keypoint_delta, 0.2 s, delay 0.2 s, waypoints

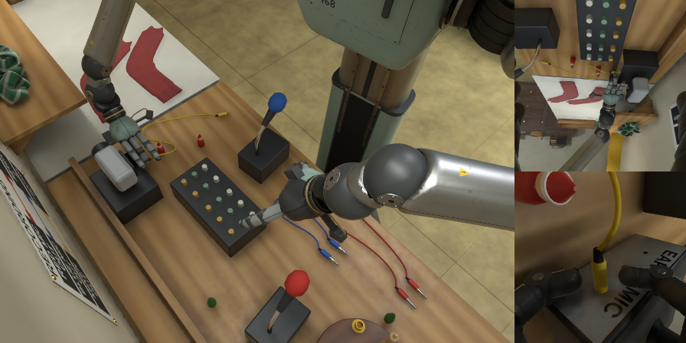R -332 964 637, 44 69 -57, 45 -72 -52, 27, tips 0 -23 129, 23 102 129, 0 21 131, -23 102 130. L 33 662 359, -39 83 40, -74 -2 -67, 126, tips 0 76 145, 23 -74 147, 0 -74 147, -23 -74 147. Base. Camera 1004, -1 85 53, 100 1 0

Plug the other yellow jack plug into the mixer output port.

R501499501497503501501497497t500500500i500500500m500501500r500500500 L478502524524521482527515479 B499500500
